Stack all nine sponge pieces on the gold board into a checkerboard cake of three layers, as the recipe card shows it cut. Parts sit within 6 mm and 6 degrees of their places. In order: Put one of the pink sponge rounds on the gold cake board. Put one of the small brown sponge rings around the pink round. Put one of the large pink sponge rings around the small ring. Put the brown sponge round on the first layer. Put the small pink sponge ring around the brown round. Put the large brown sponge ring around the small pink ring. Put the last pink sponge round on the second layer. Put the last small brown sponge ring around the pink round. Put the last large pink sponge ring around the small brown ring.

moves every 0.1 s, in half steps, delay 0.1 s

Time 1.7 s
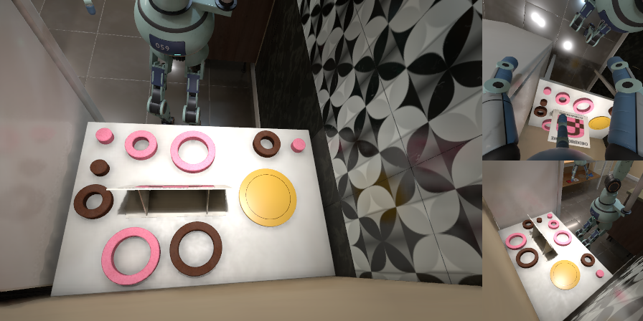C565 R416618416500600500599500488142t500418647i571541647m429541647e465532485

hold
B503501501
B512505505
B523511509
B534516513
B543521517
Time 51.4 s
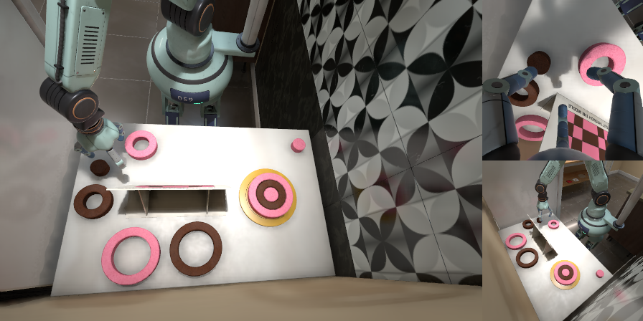C565 R430676326501600500598499521084t500449647i543525647m457525646e462547375

R449520476500498502500t500504500i497498500m503498500
R465528481m502499500
R480532487t500504500
R494530496t500503499i495497499m505497499
R502522502t500501500i499500500m501500500
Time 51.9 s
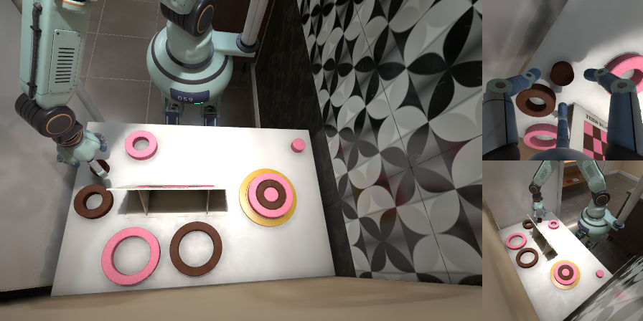C565 R420683321500600500598500522075t500454647i539523647m461523647e454554368

R502514502t500501500
hold
Ri501500500
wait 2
R500502498
R500506498
R500512500
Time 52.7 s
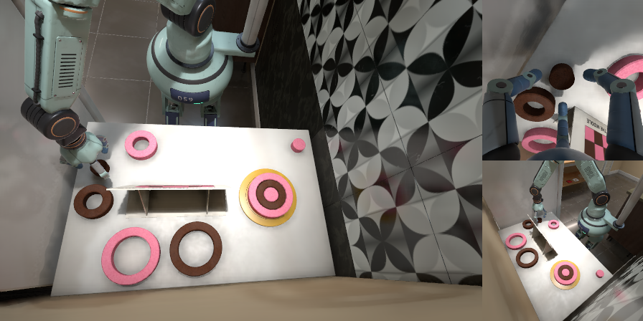C565 R420686322500600500598500522073t500455647i539522646m462522646e453556366

R502516500
R502520500
R500524500
R500522500
R500518500
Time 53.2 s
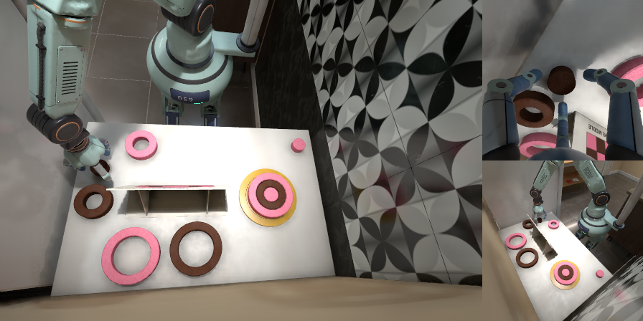C565 R420690322500600500598500522073t500455647i539522646m462522646e452558364

R500512500
R500508500
R500506500
hold
hold
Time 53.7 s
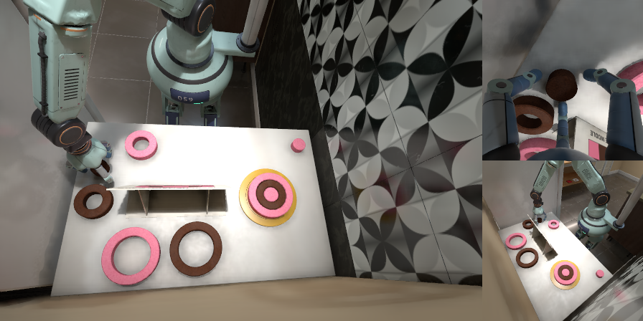C565 R420694322500600500598500522073t500455647i539522646m462522646e451560362

hold
Rt500505500i496498500m504497500
hold
Rt500505500i496498500m504497500
Rt500505500i496497500m504498500
Rt500505500i496497500m504498500
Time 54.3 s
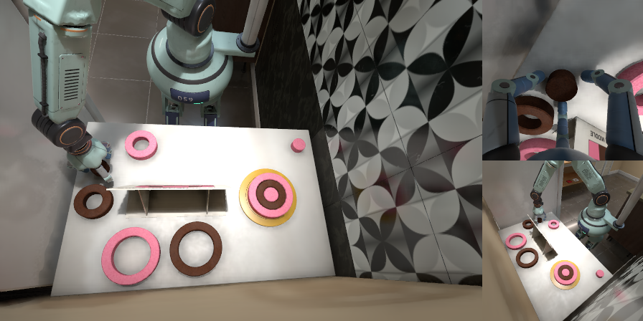C565 R420694322500600500598500522064t500460647i535520647m465520647e451560362

Rt500505500i496498500m504498500
Rt500505500i496498500m504498500
Rt500505500i496498500m504498500
Rt500505500i496498500m504498500
Rt500505500i496498500m504497500
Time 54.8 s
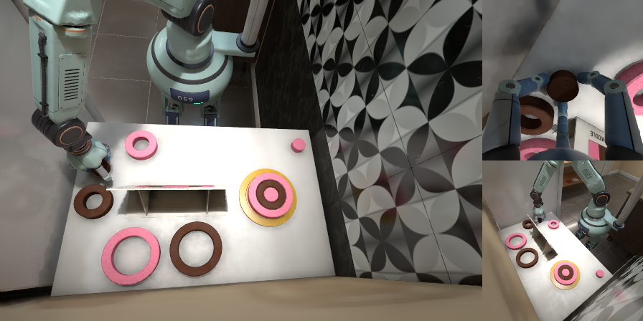C565 R420694322500600500598500522051t500468647i530517647m471517647e451560362

Rt500505500i496498500m504497500
Rt500502499i498499499m502499499
Rt500505498i494496498m506497498
Rt500508497i490494496m510494496
Rt500509497i489493496m511493496
hold
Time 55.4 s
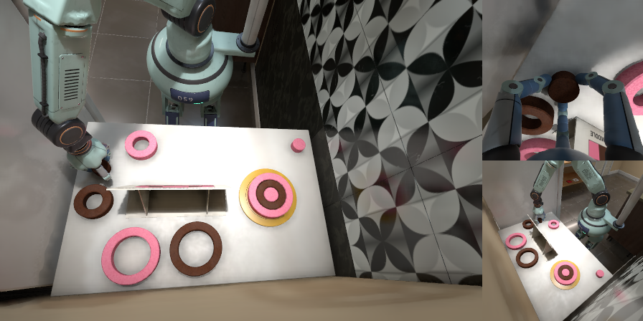C565 R420694322500600500598500522044t500472647i527516646m474515646e451560362

Rm511494496
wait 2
R500494500
R500486500
R500476500
R502468500
R500458502
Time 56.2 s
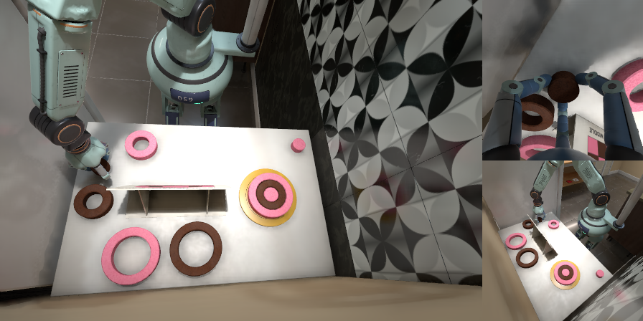C565 R420691322500600500598500522044t500472646i527516646m474515646e452559363

R502450504
R514446508
R532448515
R551460522500502500500
R567472526500504498500
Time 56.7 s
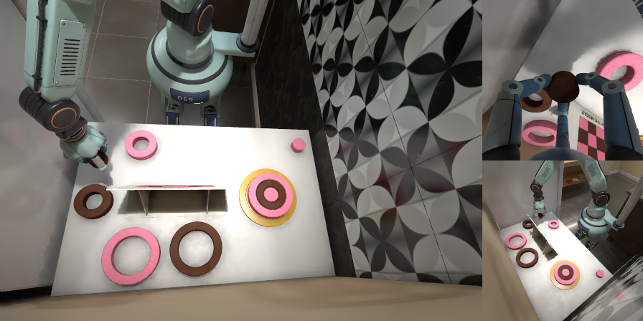C565 R424678323500600500598501522044t500472646i527516646m474515646e458550371

R575486528500504498500
R575494528502506500500
R575496528502506500500
R577496526500506498500
R579496522500506498500
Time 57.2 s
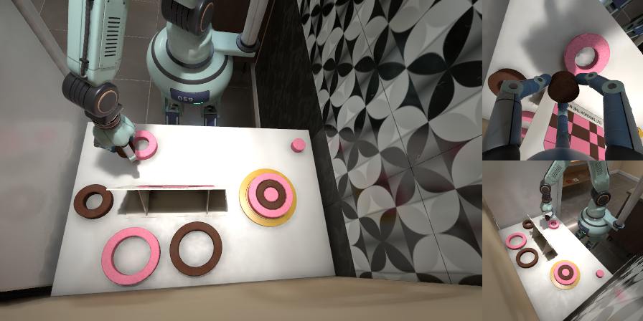C565 R443674331499600500598501517044t500472646i527516646m474515646e469543379

R580496516500506498500
R580498512500504498500
R580498508502504498500
R580496506500506498500
R580496504500506498500
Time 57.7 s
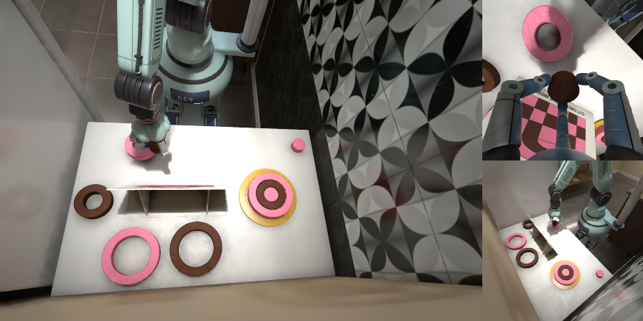C565 R463673335499600500599501513044t500472646i527516646m474515646e477540385

R582496502500506498500
R582496502
R580496502500504498500
R580496502500504498500
R582496502
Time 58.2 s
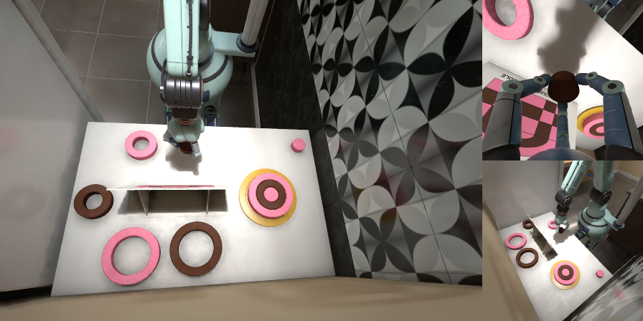C565 R486672336500600500600500508044t500472646i527516646m474515646e484539387

R582498504500502498500
R582498504
R582500502
R580500502
R580498500
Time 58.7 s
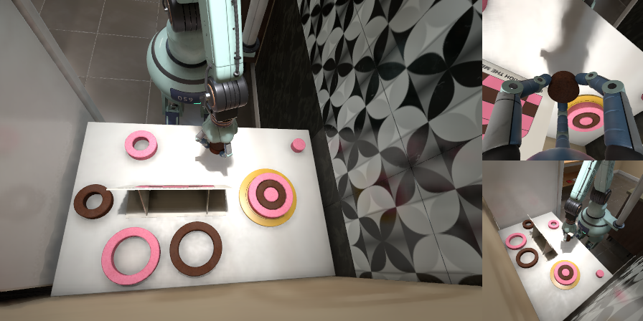C565 R510671337500600499600501505044t500472646i527516646m474515646e490539386

R580498494
R578498486
R575498472
R567498460
R560498448
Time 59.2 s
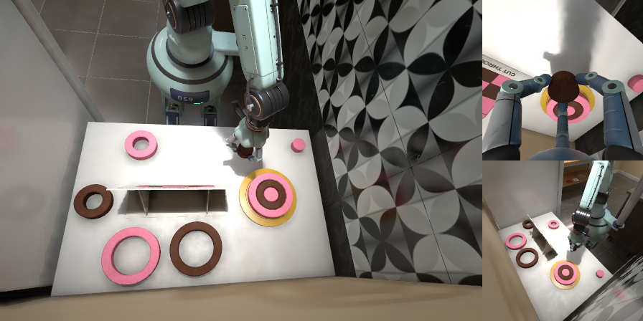C565 R532670333500600499600500506044t500472646i527516646m474515646e499543381

R554498440500502500500
R550500433
R546502431
R544504435
R542510439
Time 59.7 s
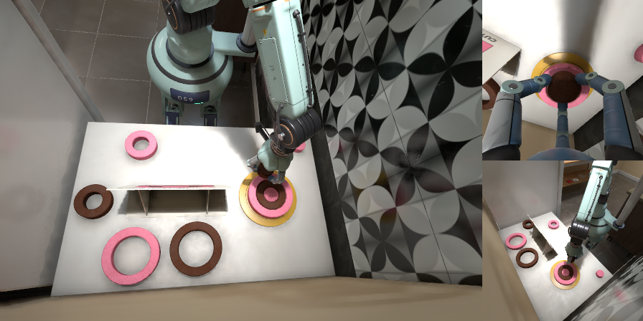C565 R547670317499600500600501505044t500472646i527516646m474515646e508552371

R533518451
R525526463
R513530478
R502530492
R498522498
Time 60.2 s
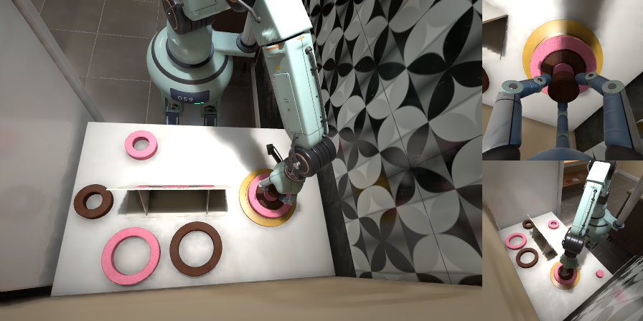C565 R554675305499600500600501505044t500472646i527516646m474515646e514562362

R500516500
R500508502
hold
hold
hold
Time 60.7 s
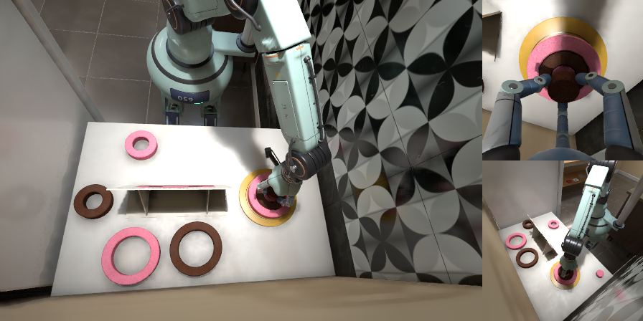C565 R554679305500600500600500505044t500472646i527516646m474515646e515563361

R500502500
R498504500
R498504500
R498506502
R498510502
R500512500
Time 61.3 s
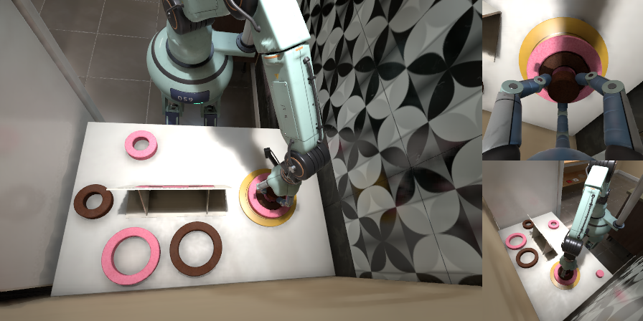C565 R554680305500600500600500505044t500472646i527516646m474515646e515563361

R500512500
R500512500
R500510500
R500508500
hold
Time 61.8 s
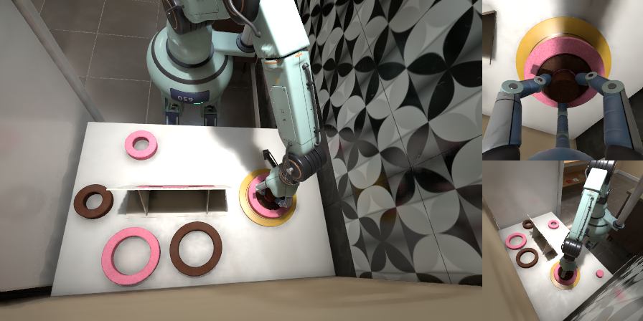C565 R554684305500600500600500505044t500472646i527516646m474515646e516565360

R500504500
hold
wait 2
Rt500505499i495496499m505497499
Rt500500501i499500500m501500500
Rt500498500i502501500m498501500
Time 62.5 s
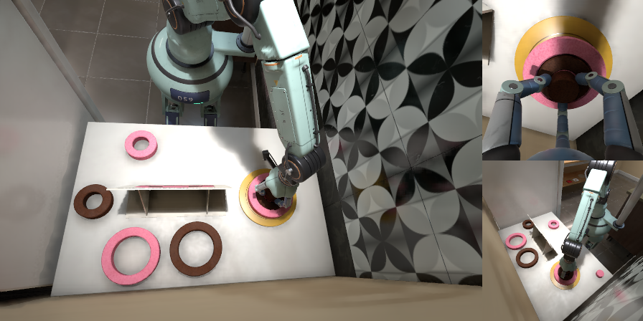C565 R554685305500600500600500505044t500471647i527516646m474515646e516565359

Rt500496500i503502500m496502500
Rt500488499i509505500m491505500
Rt500487499i509505500m491505500
Rt500491500i506504500
Rt500497500
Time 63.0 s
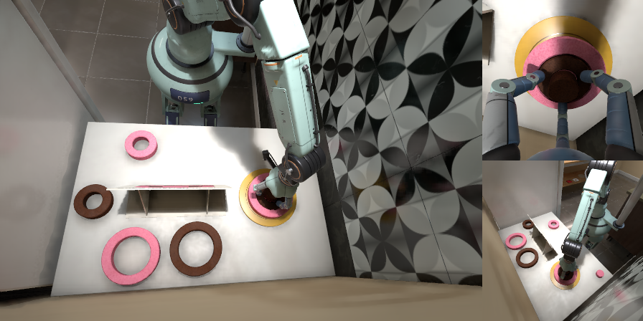C565 R554685305500600500600500505066t500458646i536521647m465520647e516565359

hold
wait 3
R500494500
R500488500t500497500i503501500m498501500
R500480500
R500472500t500496500i504502500m496503500
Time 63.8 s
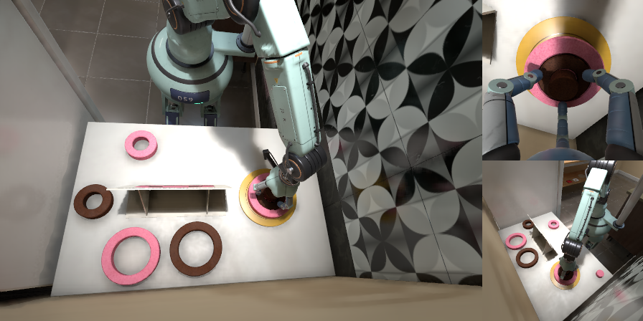C565 R554683305500600500600500505071t500456647i537522647m463521646e516565360

R500460502t500497500i503502500
R496454510t500495500i505503500m495503500
R483458528
R471466545t500495500i505503500m495502500
R462478559
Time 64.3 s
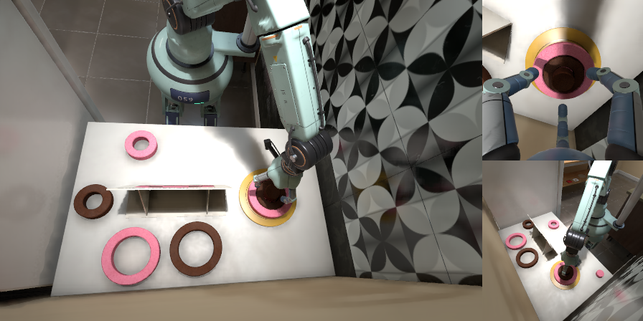C565 R552672309500600499600500505084t500450647i544525647m457525646e512558365

R456490565t500495500i504502500m496503500
R454498567m497502500
R454500569t500495500i504502500m496503500
R452500565t500497500
R448502559t500496500i505503500m495503500
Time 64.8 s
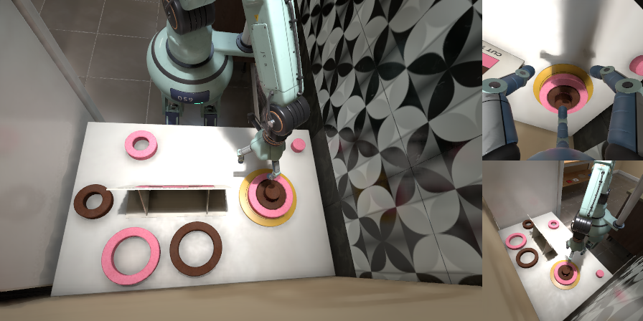C565 R540670327500600499600500505097t500443647i549528647m451528647e504547376

R443504548502500500500t500497500
R435504538t500496500i504502500m496502500
R429502528t500496500i503502500
R423502518t500496500i504502500m496502500
R422502510t500496500i503502500
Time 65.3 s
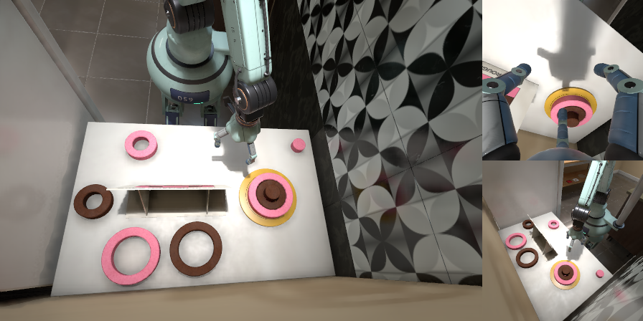C565 R522671339501600500600499505109t500437647i554531647m446531647e495541385

R424502506t500496500i504502500m496502500
R422502506t500496500i503502500m496502500
R420502504t500496500i504502500m496502500
R420502502t500496500i504502500m496502500
R420502502
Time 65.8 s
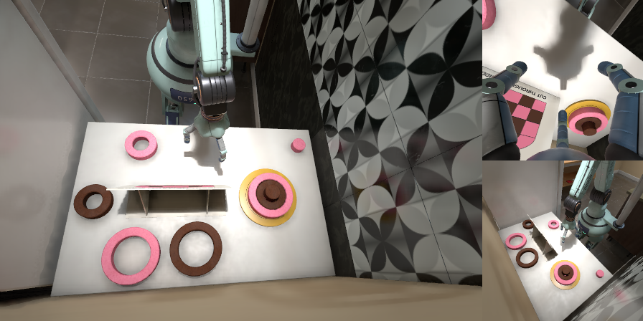C565 R500672340501600500600499505122t500431647i559534647m440534647e487538389

R420502504
R418504504
R420504506
R422504506
R422502504
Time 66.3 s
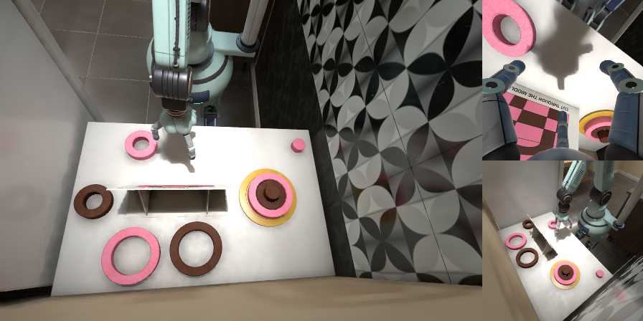C565 R480672342501600500600499505126t500429647i562535647m439535647e481537390

R420502504
R420504504
R420506504
R426512504
R436522502
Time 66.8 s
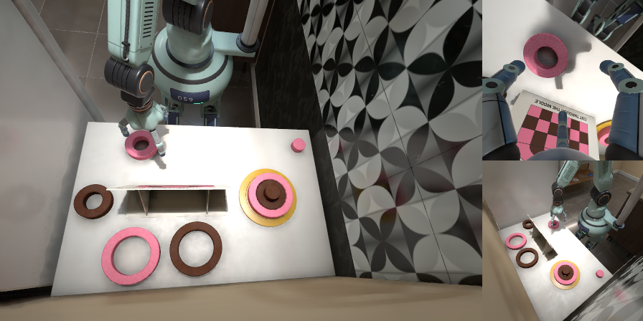C565 R456674343501600500600499505126t500429647i562535647m439535647e475538388

R454532501
R472538499
R488538500
R496532500
R500522500
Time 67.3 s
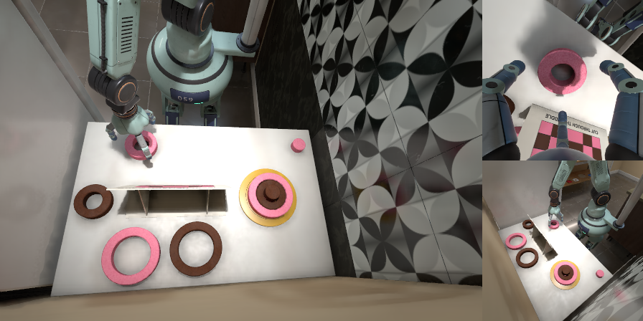C565 R447683344500600500600500505126t500429647i562535647m439535647e468543380

R502512502
R502506502
hold
hold
R500504500
R500506500
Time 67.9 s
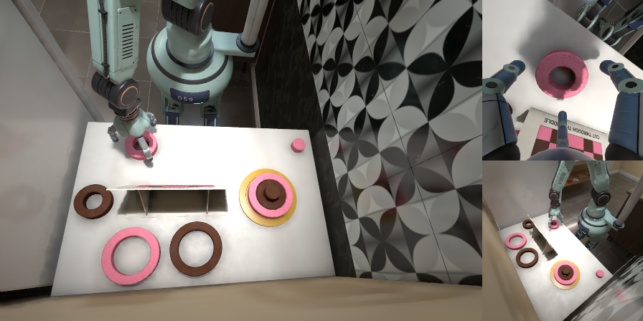C565 R448685344500600500600500505126t500429647i562535647m439535647e467545377

R500512500
R498516500
R498520500
R500524500
R500524500
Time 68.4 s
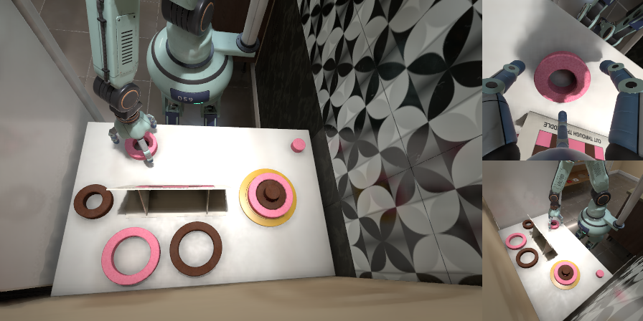C565 R447688344500600500600500505126t500429647i562535647m439535647e466547374

R500518500
R500512500
R500508502
hold
R500500500
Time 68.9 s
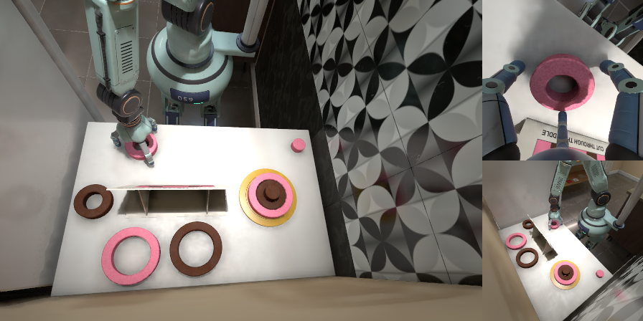C565 R447693344500600500600500505126t500429647i562535647m439535647e464549370

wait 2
Rt500506500i496498500m504498500
hold
Rm504498500
Rt500502500i496498500m504498500
Rm504498500
Rt500502500i496498500m504498500
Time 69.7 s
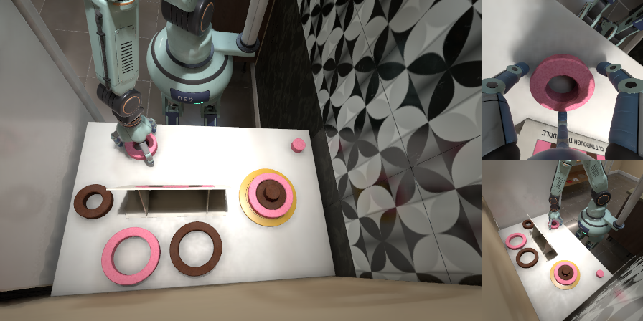C565 R447693344500600500600500505113t500435647i556532647m444532647e464549370

Rt500503500i496498500m504498500
Rt500503500i496498500m504498500
Rt500503500i496498500m504498500
Rt500503500i496498500m504497500
Rt500503500i496498500m504497500
Rt500503500i496498500m504497500
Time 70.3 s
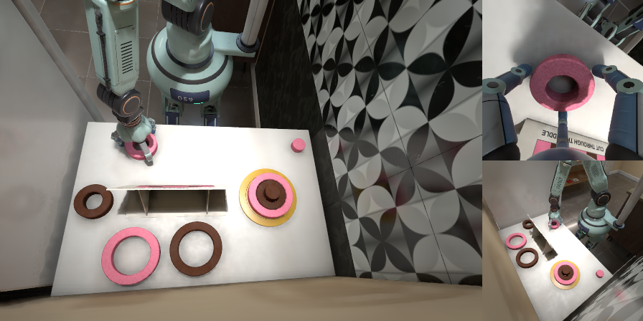C565 R447693344500600500600500505103t500439647i551530647m450529647e464549370

Rt500498500i496498500m504498500
Rt500499500i500499500m501500500
Rt500503500i495497500m505498500
Rt500508500i491495500m509495500
Rt500510500i488493499m512493499
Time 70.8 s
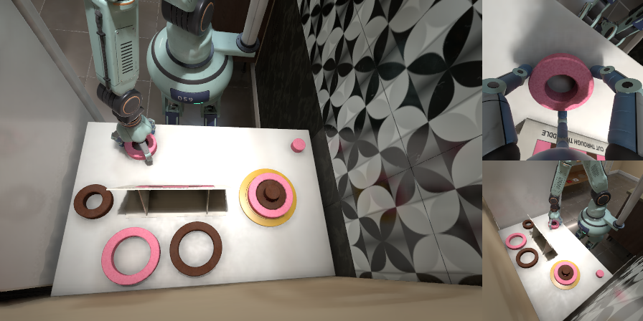C565 R447693344500600500600500505097t500440647i548528647m453527647e464549370

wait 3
R500494500
R500488500
R500478500
R500468500
R502458500
